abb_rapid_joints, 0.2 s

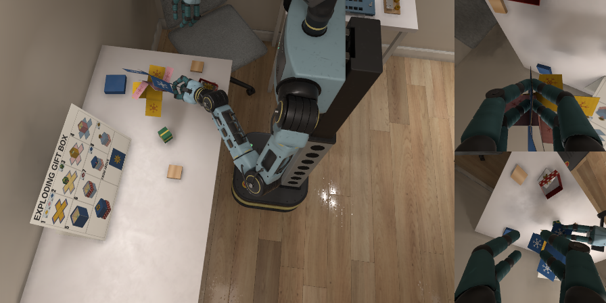R joints 118 66 -117 118 101 -60 -80, 470 -198 1143, 24 32 -92, -64 76 9, 30, tips 18 -23 131, 19 23 131, -19 24 131, -19 -23 131. L joints 8 28 -47 120 2 -48 -29, 466 -1 1005, 71 -49 -52, 23 84 -49, 0, tips 19 5 130, 19 -3 130, -19 -5 129, -19 6 130. Torso joints 834. Base. Camera 220 677 2118, 3 -37 -93, -99 -13 2
T_ROB_R: MoveAbsJ [118.3,66.2,-117.3,118.3,100.7,-60.3,-80.5], vmax, fine, tool0;
T_ROB_R: g_MoveTo 30.3;
T_ROB_R: Set_thumb [18.3,-23.3,131.4];
T_ROB_R: Set_index [18.6,23.2,131.3];
T_ROB_R: Set_middle [-18.6,23.5,131.4];
T_ROB_R: Set_ring [-18.6,-22.9,130.7];
T_ROB_L: MoveAbsJ [7.5,27.8,-46.7,120.2,2.1,-48.0,-29.3], vmax, fine, tool0;
T_ROB_L: g_MoveTo 0.0;
T_ROB_L: Set_thumb [19.1,5.0,129.8];
T_ROB_L: Set_index [18.6,-3.5,129.5];
T_ROB_L: Set_middle [-18.6,-4.6,129.5];
T_ROB_L: Set_ring [-18.6,6.0,129.9];
Set_torso [833.5];
Set_base [0.0,0.0,0.0];

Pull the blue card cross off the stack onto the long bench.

T_ROB_R: MoveAbsJ [119.4,62.2,-118.0,115.4,104.6,-59.6,-73.9], vmax, fine, tool0;
T_ROB_R: g_MoveTo 30.2;
T_ROB_R: Set_index [18.6,23.1,131.4];
T_ROB_R: Set_middle [-18.6,23.4,131.7];
T_ROB_R: Set_ring [-18.6,-23.7,130.5];
T_ROB_L: MoveAbsJ [7.7,27.9,-48.8,120.2,-6.3,-50.2,-32.1], vmax, fine, tool0;
T_ROB_L: Set_thumb [19.1,-14.4,118.7];
T_ROB_L: Set_index [17.6,26.5,107.5];
T_ROB_L: Set_middle [-19.6,23.2,109.6];
T_ROB_L: Set_ring [-19.6,-22.2,110.8];
Set_base [0.2,-0.1,0.0];
